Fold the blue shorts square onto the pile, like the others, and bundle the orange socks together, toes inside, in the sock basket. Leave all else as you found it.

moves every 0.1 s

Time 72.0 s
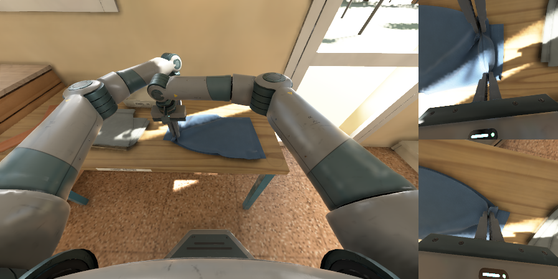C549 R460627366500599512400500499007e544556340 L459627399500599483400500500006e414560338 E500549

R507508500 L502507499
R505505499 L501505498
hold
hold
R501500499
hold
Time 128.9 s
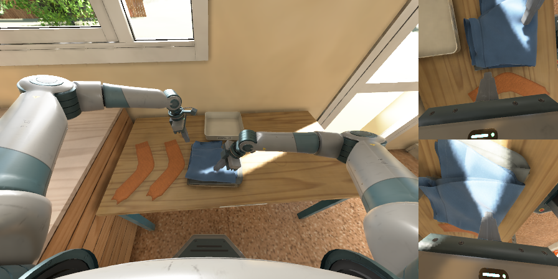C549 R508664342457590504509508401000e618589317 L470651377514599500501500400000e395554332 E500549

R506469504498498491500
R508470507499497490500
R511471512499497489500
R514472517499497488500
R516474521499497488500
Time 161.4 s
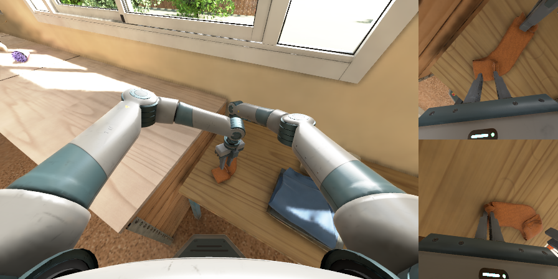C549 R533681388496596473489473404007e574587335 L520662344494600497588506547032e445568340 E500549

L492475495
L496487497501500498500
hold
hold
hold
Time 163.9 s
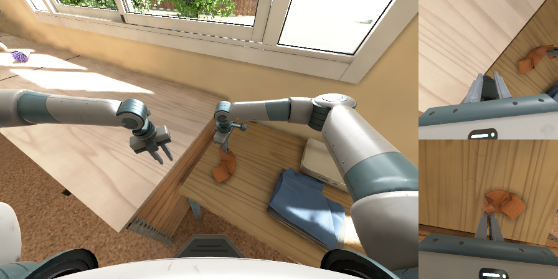C549 R521656363512599505450511414007e593569335 L451633333513599505594486532032e364548310 E500549

R479493464508512493500 L445500492e457503450
R478496464508512493500 L446499492501503499500e459503447
R478500464508512493500 L448499493e466503450
R479505465508513493500 L452499494501503499500
R481511467507514493500 L457500494
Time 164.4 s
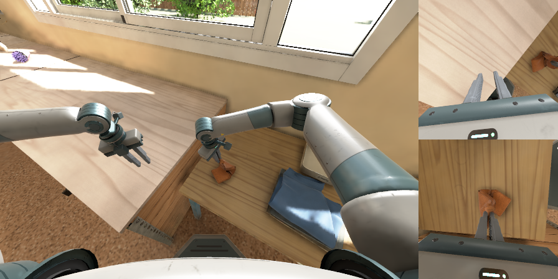C549 R511656348525596514437527427007e579570339 L427634331516599506595483528032e347549286 E500549

R482514470508514494500 L463499495501502500500
R483518473508514494500 L469499496
R485521477509513494500 L476499497500501500500
R488522482508512494500e460514498 L486499498500501500500
R492522487508511495500e464505499
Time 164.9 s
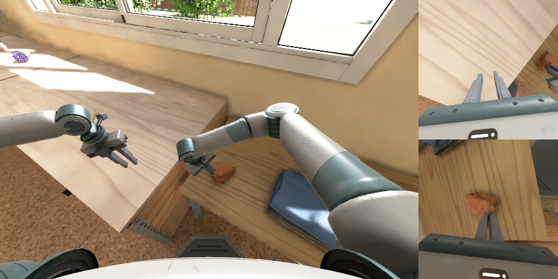C549 R504665338537591519427542446007e561579339 L416633330517598506595482526032e340551273 E500549

R495521491508509496500
R497519494507508497500
R498517496506507497500
R499513497505506498500
R499507498
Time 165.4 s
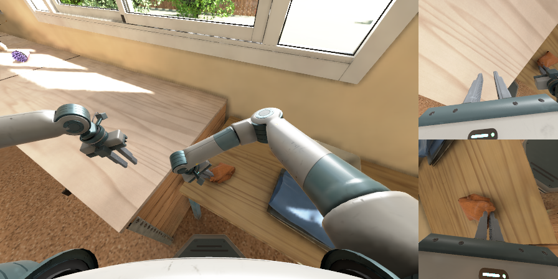C549 R503673336544587523424550459007e551583337 L416633330516598506595483526032e340551273 E500549

hold
hold
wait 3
R502500500 L502499499
hold
hold
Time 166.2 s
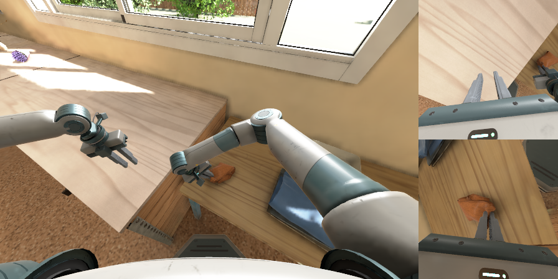C549 R503674336544586523424550459007e550584337 L416633330516598506595483526032e340551273 E500549

hold
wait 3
R502500496500498500500
R502500494501496499500
R502501491501493499500
R500502489501493499500
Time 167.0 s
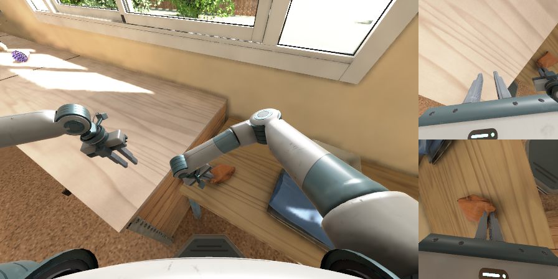C549 R503674334544586527427551455007e550584337 L416633330516598506595483526032e340551273 E500549

R498506489501493498500
R497510490501495498500
R498508493
hold
hold
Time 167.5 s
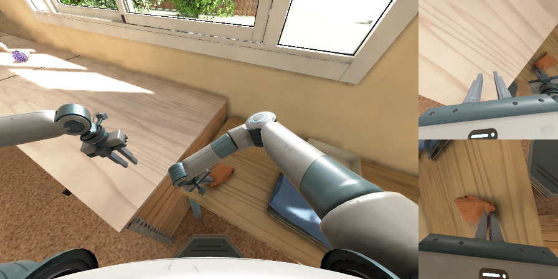C549 R502677331544585530430553452007e547586336 L416633330516598506595483526032e341551273 E500549

hold
hold
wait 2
R501499499500499500529
hold
hold
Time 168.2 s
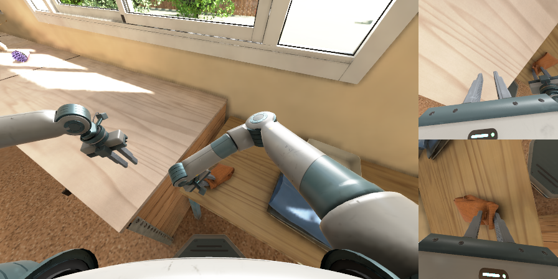C549 R502677331543585530431553451036e547586336 L416633330516598506595483526032e341551273 E500549

hold
R498496498
R494490495500500501500
R489484492499500502500e492489502
R487481490499500503500e487479504
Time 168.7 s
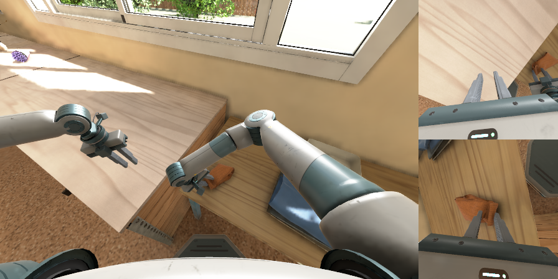C549 R500674329542586530430552451036e546585336 L416633330516598506595483526032e340551273 E500549

R489483491499500502500e486477504
R494489494e491484503
hold
hold
L502498499
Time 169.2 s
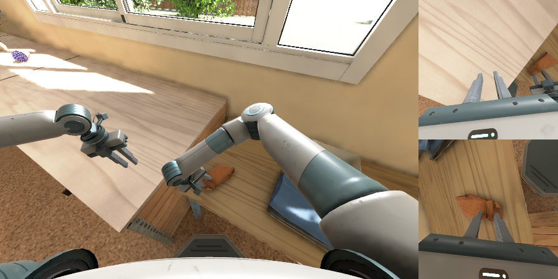C549 R497670327541586529429550450036e542579337 L416633330516598506595483526032e341551273 E500549

hold
R502498500499499500540
R502497500498496500540
R503495502496494501540
R504494502495491501540
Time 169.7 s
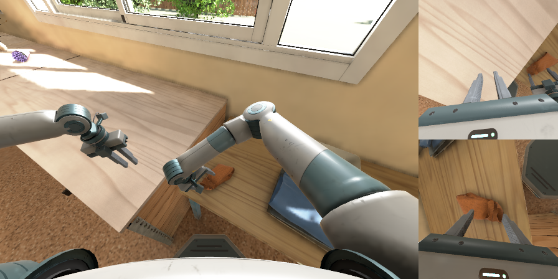C549 R498669328539587528432548445099e544578337 L416633330516598506595483526032e341551273 E500549

R505492503494489501540
R506492503493487500500
R507491504492486500500
R507491504491485501500
R507491505490484501500
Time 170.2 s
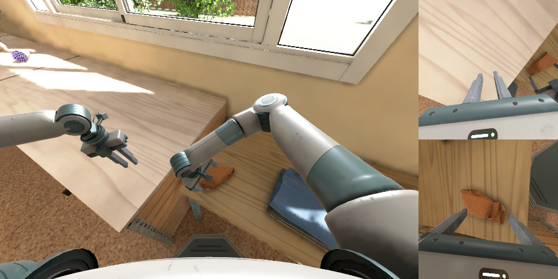C549 R500666330533591525445540426124e551572340 L416633330516598506595483526032e341551273 E500549

R508492504490483501500
R508493505490482501500
R509495505490482501500
R509497506490482501500
R509499506491482502500
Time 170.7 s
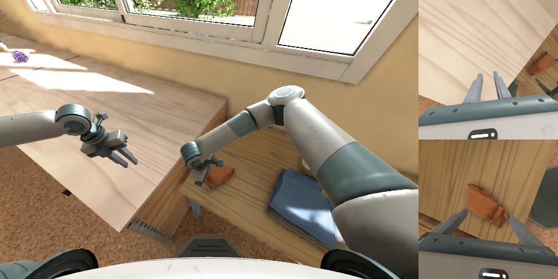C549 R504664333525595519469526409124e561566341 L416633330516598506595483526032e340551273 E500549

R509500506492481502500
R509500506493481503500
R509499507493481503500
R509499507493481504500
R510500507493481503500
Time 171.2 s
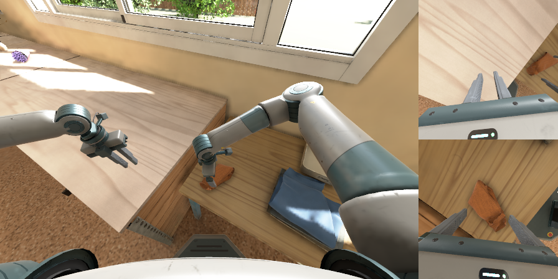C549 R507664336516598514497514401124e571563341 L416633330516598506595483526032e340551273 E500549

R510500507493481503500e522492498
R509500507494481503500e520491498
R509500507494481504500
R510500507493481504500
R511500506493481503500
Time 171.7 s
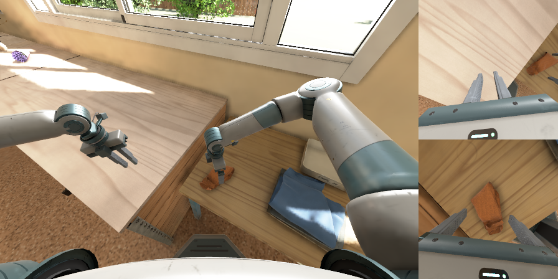C549 R511664339508599507526504404124e581560339 L416633330516598506595483526032e340551273 E500549

R510501506494481503500
R509504505496483503500
R507508505497485504500
R507510504497486503500
R506511504497488503500
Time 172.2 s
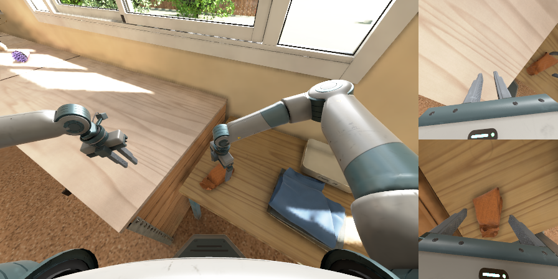C549 R515667342502600501550500413124e588560338 L416633329516598506595483526032e340551273 E500549

R506510503498489502500
R505508502499492502500
hold
hold
hold
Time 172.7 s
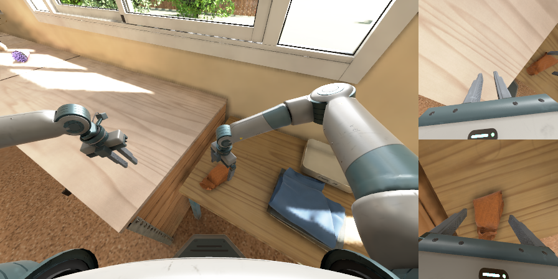C549 R516670343500600500557500418124e591562337 L416633329516598506595483526032e340551273 E500549

R501507500500499500500
R502514500500498500500
R502522500500497500500e495513500
R503524500500497500500e494514500
R502524500500497500500
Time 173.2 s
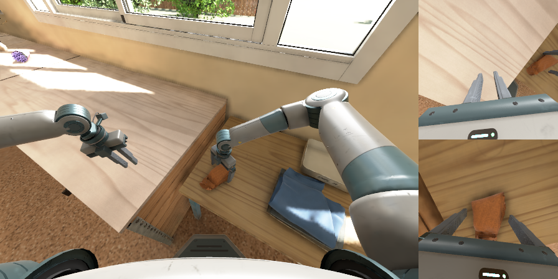C549 R516678343500600500560499420124e589566337 L416633329516598506595483526032e340551273 E500549

R502521500
R502513499
hold
R501501499
hold
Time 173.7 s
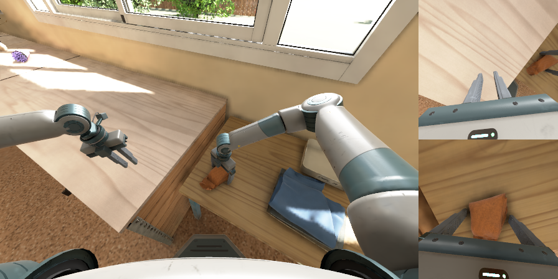C549 R517683343500600500561499421124e588570337 L416633329516598506595483526032e340551273 E500549

hold
R501499499500499500497
R501499499500499500496
hold
R500499499501500500497
hold
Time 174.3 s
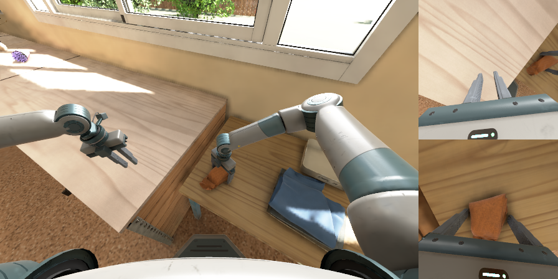C549 R517683343501600500562499421117e588570337 L416633329516598506595483526032e340551273 E500549

R500499499500500501497
R501499500
R501499500500500500497
hold
R501499499500500500497
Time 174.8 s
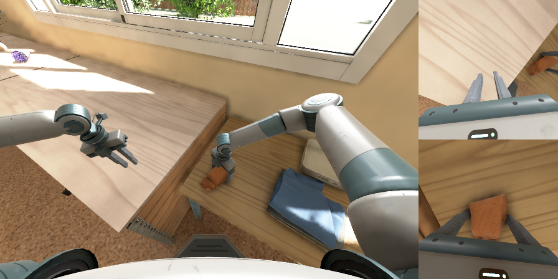C549 R517683343500600500562500421111e588570337 L416633329516598506595483526032e340551273 E500549

hold
R501499499500500500497
hold
R501500499500500500497
hold
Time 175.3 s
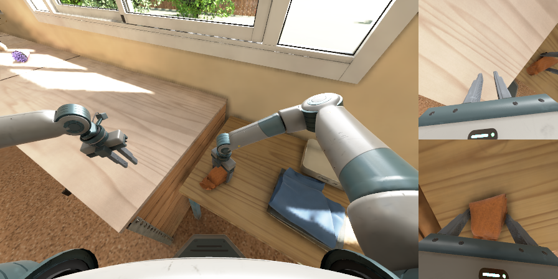C549 R517683343500600500562500421102e588570337 L416633329516598506595483526032e340551273 E500549

R501499499500500500497
hold
R500499499500500500497
hold
R500499499500500500497
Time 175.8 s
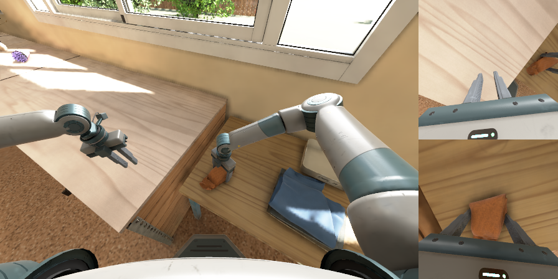C549 R517683343501600500562499421096e588570337 L416633329516598506595483526032e340551273 E500549

R501499499
R501499499501500500497
hold
R501499499500500501497
hold
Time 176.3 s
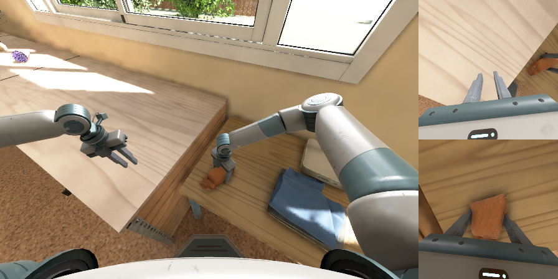C549 R517683343500600500562500421088e589570337 L416633329516598506595483526032e340551273 E500549

R501499500500500500497
hold
R500500499500500500497
hold
R501499499500500500497
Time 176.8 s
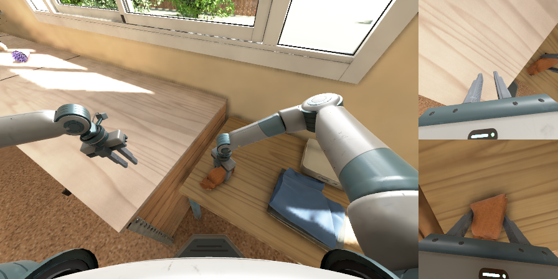C549 R517683343500600500562500421082e589570336 L416633329516598506595483526032e340551273 E500549

hold
R501499499500500500497
hold
R500500499500500500497
hold
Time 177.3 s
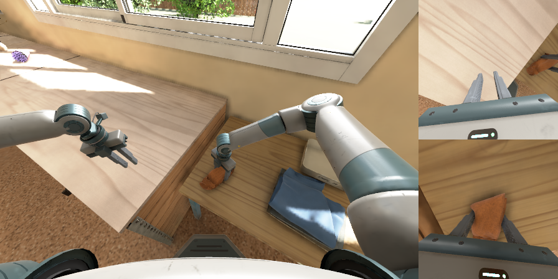C549 R517683343500600500562499421073e589570337 L416633329516598506595483526032e340551273 E500549

R501499499501500500497
hold
hold
hold
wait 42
R500499500500500500497
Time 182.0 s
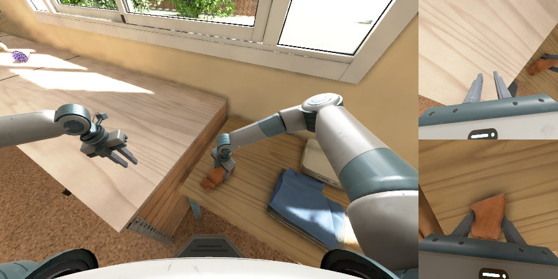C549 R517683343500600500562500421070e589570336 L416633329516598506595483526032e340551273 E500549

R500499500500500500496
hold
R501499499500500501497
hold
R501500499500500500497
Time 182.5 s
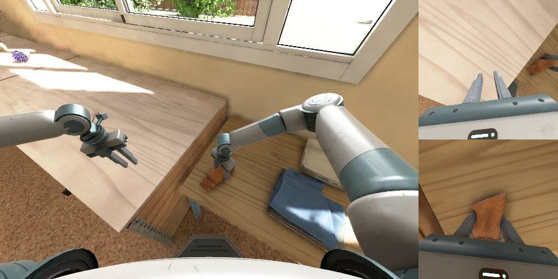C549 R517683343500600500562500421063e589570336 L416633329516598506595483526032e340551273 E500549

R501500499
R501500499500500500497
R501499499
R501499499500500500497
hold
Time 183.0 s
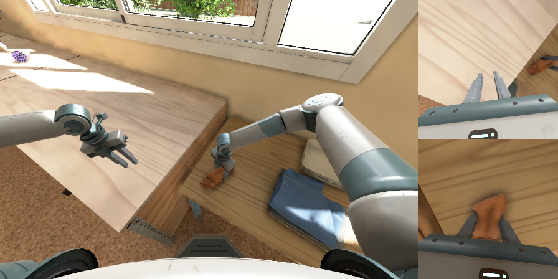C549 R517683343500600500562500421055e589570336 L416633329516598506595483526032e340551273 E500549

R501499499500500500497
hold
R501499499500500500497
hold
R500500499500500500497
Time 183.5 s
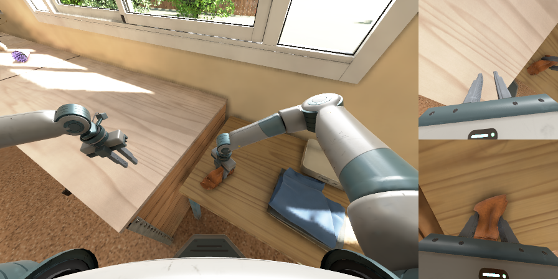C549 R517683343500600500562500421049e589570336 L416633329516598506595483526032e340551273 E500549

hold
R500500499500500500497
R501499500
R501499500500500500497
hold
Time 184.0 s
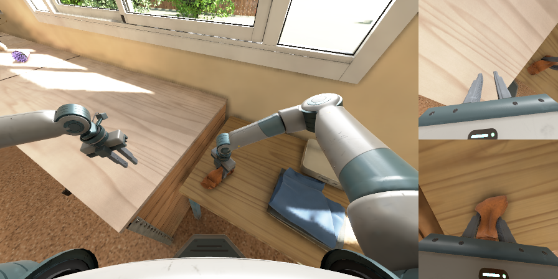C549 R517683343501600500562499421041e588570337 L416633329516598506595483526032e340551273 E500549

hold
hold
hold
R501499499500500501497
R501499499500500501496
hold
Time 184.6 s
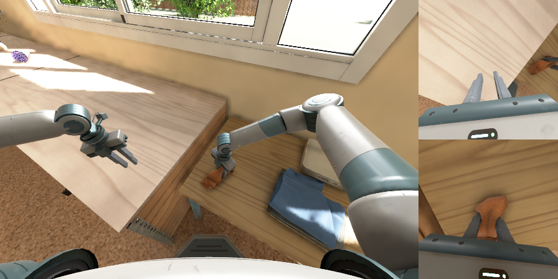C549 R517683344500600500562500421037e589570336 L416633329516598506595483526032e340551273 E500549

R501500499501500500497
hold
R501500499500500500497
hold
R500499499
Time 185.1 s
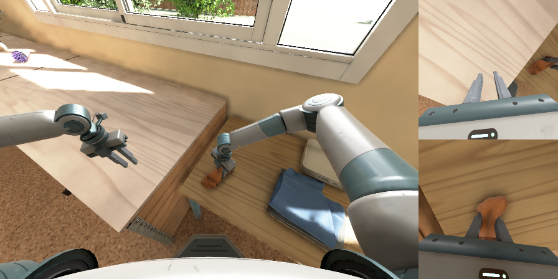C549 R517683343500600500562500421032e589570336 L416633330516598506595483526032e340551273 E500549

hold
hold
R501500499500500500497
R501500499500500500496
hold
R501500499
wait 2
R501493499
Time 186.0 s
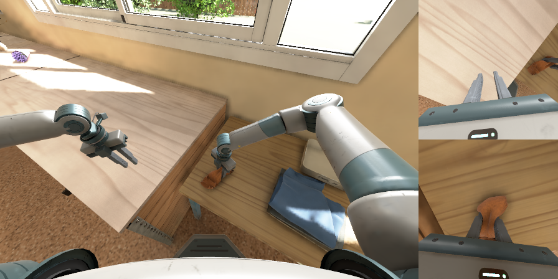C549 R517683343500600500562500421029e589570336 L416633330516598506595483526032e340551273 E500549

R501485499
R502476499
R503471499
R505468500e505476501
R506468499
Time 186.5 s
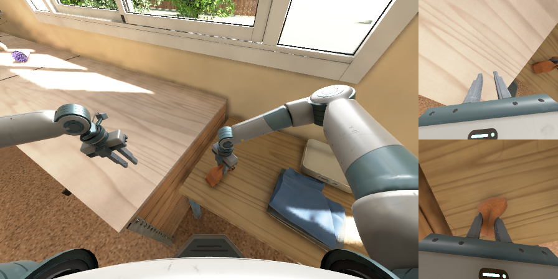C549 R518672343500600500562500421029e591563337 L416633329516598506595483526032e340551273 E500549

R510468500500499500500
R513470499500498500500
R518471499
R521473499500498500500
R520477499
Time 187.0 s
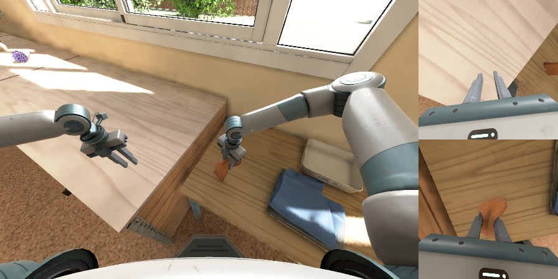C549 R525659343500600500564500423029e599553334 L416633329516598506595483526032e340551273 E500549

R517482499
R511489499
hold
hold
hold
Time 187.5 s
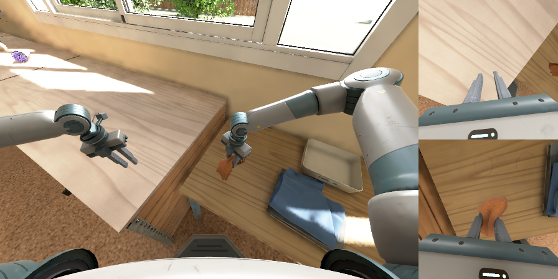C549 R528655343500600500564500423029e604550332 L416633330516598506595483526032e340551273 E500549

hold
hold
hold
hold
hold
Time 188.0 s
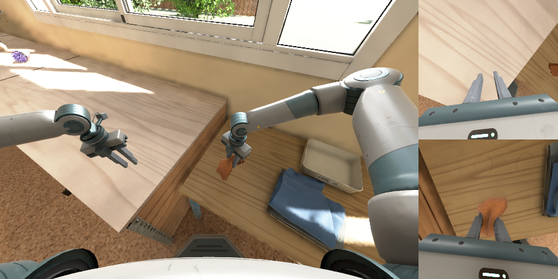C549 R528655343500600500564500423029e604550332 L416633329516598506595483526032e340551273 E500549

hold
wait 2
R509496502500499500500
R516493505501499499500
R524490507
R527488508501499499500e519490490
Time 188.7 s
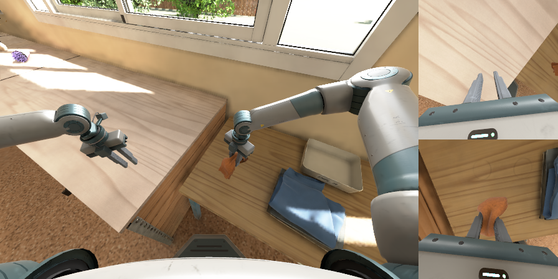C549 R533654345501600501565500424029e607548331 L416633329516598506595483526032e340551273 E500549

R532487509e523487487
R535486509501499499500
R539486510501499499497
R542486511502498499496
R546487512502498499500
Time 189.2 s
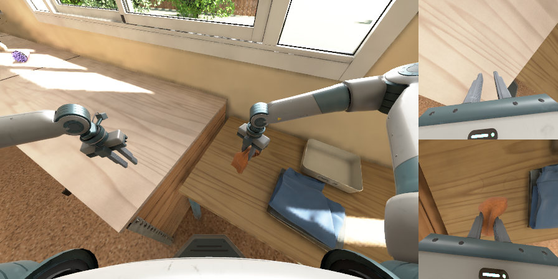C549 R548648350502600502566500425026e620543323 L416633329516598506595483526032e340551273 E500549

R549488512502498498500
R552491512e529492476
R554494511502499498500
R555497510502498498500
R555497510503498497500
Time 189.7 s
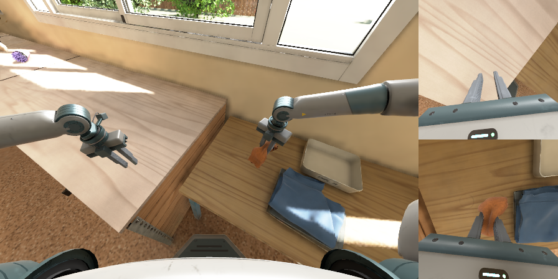C549 R571644355504600505568501427026e634541311 L416633330516598506595483526032e340551273 E500549

R556497510503498497500
R556497509503498497500
R556498509502498497500
R556498508502498497500e523511472
R557498508503498497500e522510471
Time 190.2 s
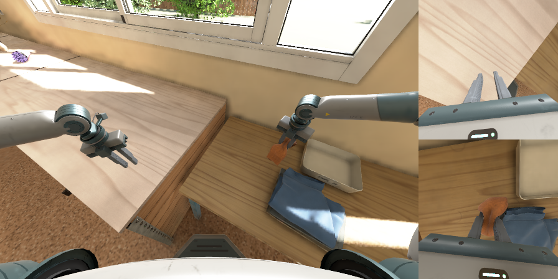C549 R596644360507599509570501429026e646543298 L416633330516598506595483526032e340551273 E500549

R557498507503498497500
R557498507503498497500
R556499506503499497500
R556499506503498497500
R557500505503498497500
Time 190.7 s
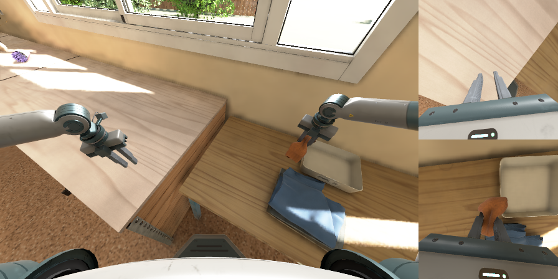C549 R622643363511599513573501431026e654546285 L416633330516598506595483526032e340551273 E500549

R558500505503498497500e510504481
R559501505503499497500e508502484
R558502505503498497500e507502485
R558504504503498496500e506505487
R556505503503498496500e505507489
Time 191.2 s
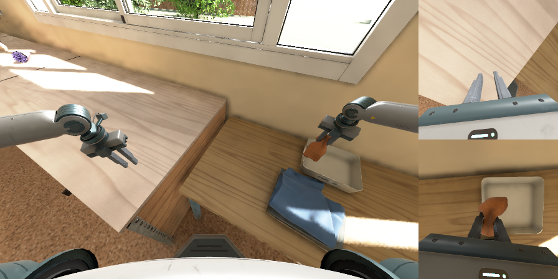C549 R648645366514597518575501434026e658548277 L416633330516598506595483526032e340551273 E500549

R553505503503499496500e503504493
R548506502503499497500e502504496
R542507502503499497500
R537512501
R532517500502499498500
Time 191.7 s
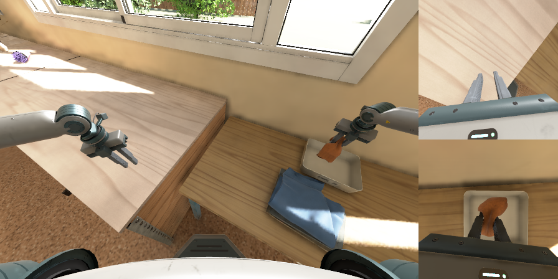C549 R669649367518596521576500435026e659551274 L416633330516598506595483526032e340551273 E500549

R527521500502499498500
R524523500
R520521500501499498500
R517519500
R510511499
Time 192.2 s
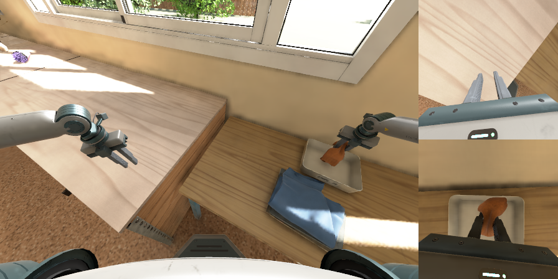C549 R679658368519595523577500436026e658555277 L416633330516598506595483526032e339551273 E500549

R504505499501500499500
hold
hold
hold
hold
